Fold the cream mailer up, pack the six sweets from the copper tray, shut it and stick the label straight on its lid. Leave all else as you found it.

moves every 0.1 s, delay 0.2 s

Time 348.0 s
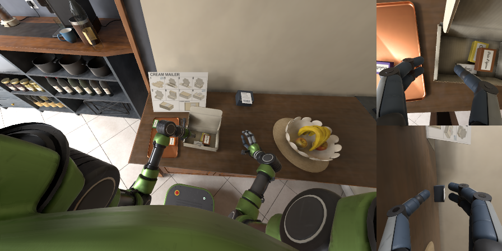C559 R591686345475512596497401512035t500473645i512526647m488526647e549654228 L489683344507593535598500481059t500538645i512462647m488462647e445654248

L431507499
L431510491
L432512485
L436512483500500501500
L454509487
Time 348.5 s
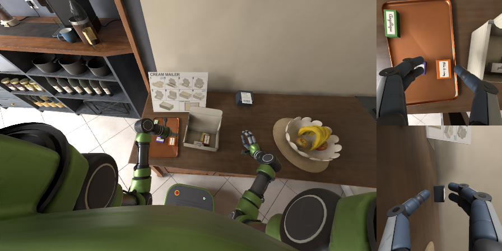C559 R591686345475512596497401512035t500473645i512526647m488526647e549654228 L461686344507594534598499481059t500538645i512462647m488462647e448654245

L474505492
hold
hold
hold
hold
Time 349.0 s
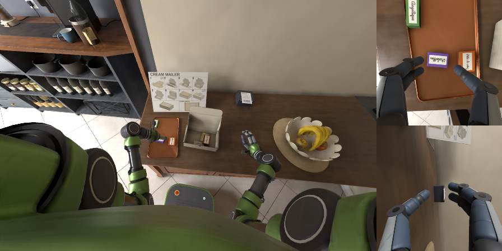C559 R591686345475512596497401512035t500473645i512526647m488526647e549654228 L450688341507594534598500481059t500538645i512462647m488462647e450654244

L499512502500501501500t500509501i500492500m500492500
L498523506
L497530507t500507500
L498529507
L499525504
L500521503
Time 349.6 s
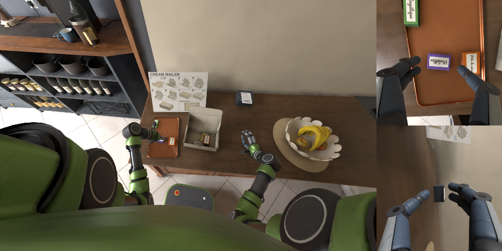C559 R591686345475512596497401512035t500473645i512526647m488526647e549654228 L449694343506594534598501480074t500546646i512455647m488455647e450654245

L501513501
hold
L500502500
hold
hold
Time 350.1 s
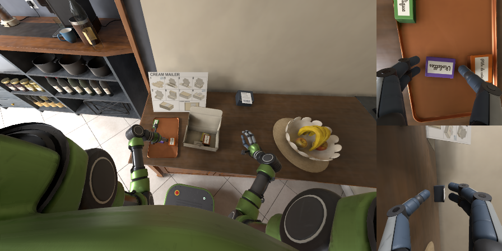C559 R591686345475512596497401512035t500473645i512526647m488526647e549654228 L450702344506594534598501480075t500547645i512455647m488454647e450654246

hold
Lt500495500i500505500m500504500
hold
Lt500495500m500505500
Lt500495500i500505500m500505500
Lt500495500i500505500m500505500
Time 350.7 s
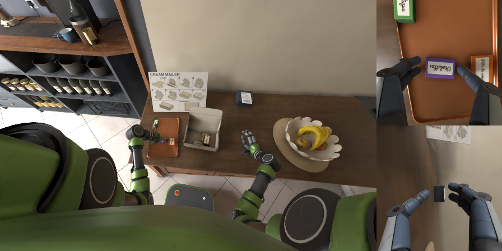C559 R591686345475512596497401512035t500473645i512526647m488526647e549654228 L449702344506594534598501480069t500544645i512458647m488457647e450654246

Lt500495500i500505500m500505500
Lt500495500i500505500m500505500
Lt500495500i500505500m500505500
Lt500500501i500501500m500505500
Lt500496499i500503499m500503499
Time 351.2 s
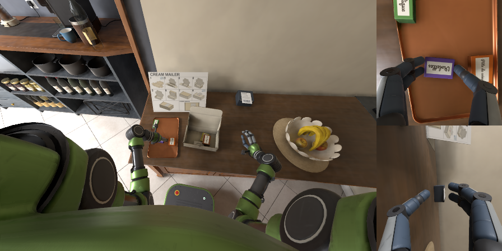C559 R591686345475512596497401512035t500473645i512526647m488526647e549654228 L449702344506594534598501480055t500537646i512465647m488465647e450654246

Lt500488497i500508498m500508498
Lt500481495i500513497m500512497
Lt500482496i500514497m500514497
Li500515497m500515497
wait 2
L500493499
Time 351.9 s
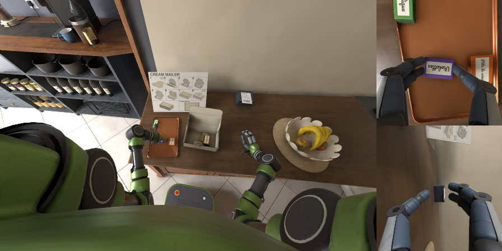C559 R591686345475512596497401512035t500473645i512526647m488526647e549654228 L449702344506594534598501480052t500535645i512465646m488465647e450654246

L501486498
L500476496
L500470494
L498465492
L498466491
L498474493
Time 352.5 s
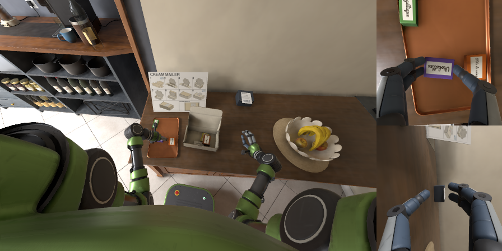C559 R591686345475512596497401512035t500473645i512526647m488526647e549654228 L450696344506594534598501480052t500535645i512465646m488465646e450654245

hold
hold
hold
hold
L516497503499493500500
